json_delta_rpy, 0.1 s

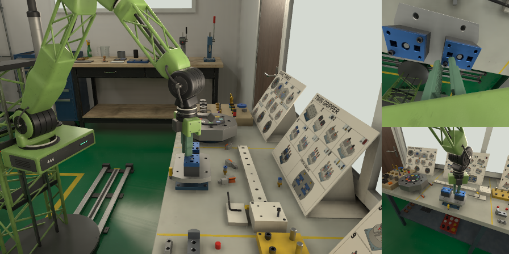R 818 -73 111, 0 0 -100, 73 -68 -1, 16. Camera 1154 -875 535, -35 87 -35, 93 37 0

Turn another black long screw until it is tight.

{"arm": {"position": {"x": 0.2, "y": 0.1, "z": -0.6}, "rotation": {"roll": 0.0, "pitch": 0.0, "yaw": 9.0}}}
